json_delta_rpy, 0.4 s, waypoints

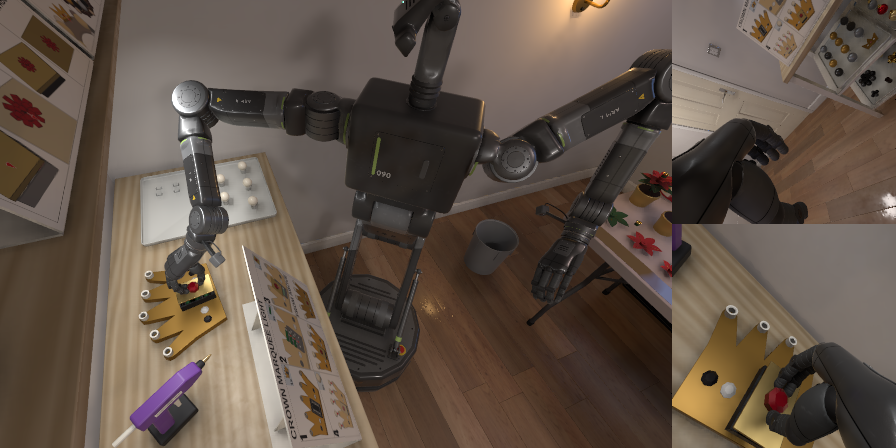R 385 -455 76, -3 2 -100, 77 -64 -4, 23, tips 16 26 125, 23 65 125, 6 64 125, -10 43 55, -22 42 50. L 113 434 162, 36 27 -89, -77 63 -11, 60, tips 15 -9 124, 21 -84 125, 4 -84 125, -12 -85 122, -27 -84 111. Base. Camera 720 31 896, -63 -18 -75, -33 94 5

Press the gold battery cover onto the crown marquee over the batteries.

{"right": {"position": {"x": -1.2, "y": -0.4, "z": -5.6}, "rotation": {"roll": 0.1, "pitch": 0.0, "yaw": 0.0}, "grip": 0.09, "thumb": {"thumb_x": 1.0, "thumb_y": 10.1, "thumb_z": -2.1}, "index": {"index_x": -0.8, "index_y": -5.5, "index_z": -0.8}, "middle": {"middle_x": 0.0, "middle_y": -4.5, "middle_z": -1.7}, "ring": {"ring_x": -0.1, "ring_y": 0.2, "ring_z": -0.3}, "little": {"little_x": 0.3, "little_y": 0.0, "little_z": 0.0}}, "left": {"position": {"x": 0.1, "y": 0.0, "z": 0.0}, "thumb": {"thumb_x": 0.1, "thumb_y": 0.3, "thumb_z": 0.0}, "index": {"index_x": 0.0, "index_y": 0.4, "index_z": 0.1}, "middle": {"middle_x": 0.0, "middle_y": 0.2, "middle_z": -0.3}, "ring": {"ring_x": 0.0, "ring_y": -0.7, "ring_z": 0.0}, "little": {"little_x": -0.9, "little_y": -3.3, "little_z": -1.5}}}
